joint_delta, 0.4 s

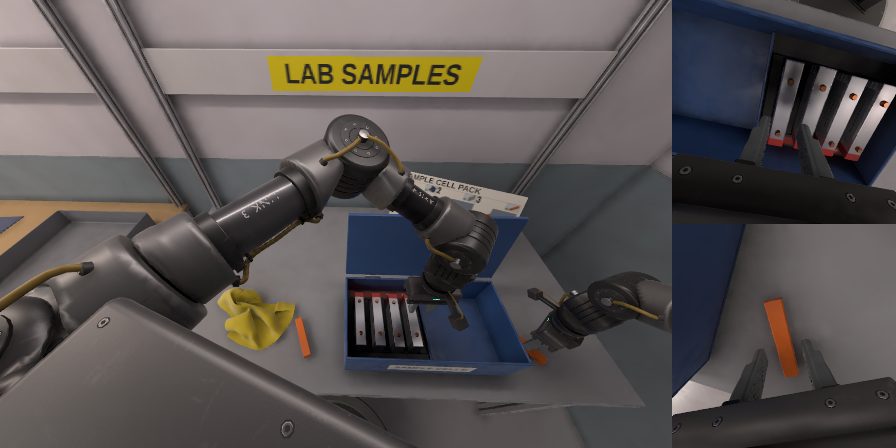R joints 82 44 -123 80 -51 1 70, 516 -422 849, -1 0 -100, 84 -54 -1, 42. L joints 96 -16 -116 87 -63 7 -146, 427 -85 972, 0 0 -100, -34 94 0, 33. Torso joints 851. Base. Head 22 47. Camera 124 29 1547, 63 25 -73, 37 -93 0

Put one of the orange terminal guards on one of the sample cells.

R458480503455530499485500 B500500500
